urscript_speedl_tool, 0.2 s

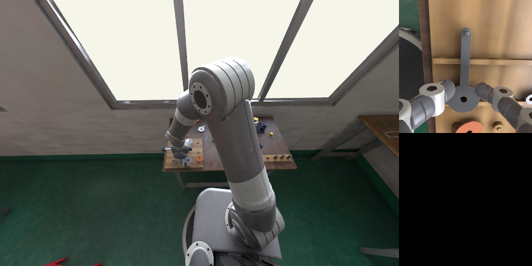R -106 779 375, 0 100 6, -1 -6 100, 24, tips 0 -25 176, 30 123 158, 0 22 178, -30 125 157. Base. Camera 1596, 0 81 59, 100 0 0

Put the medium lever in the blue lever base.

speedl(in_tool([0.000, 0.004, 0.019, 0.00, 0.00, 0.00]), a=5)
rq_move(215)
set_thumb([0.000, 0.000, 0.000])
set_index([0.000, 0.000, 0.000])
set_middle([0.000, 0.000, 0.000])
set_ring([0.000, 0.000, 0.000])
set_base([0.000, 0.000, 0.00])
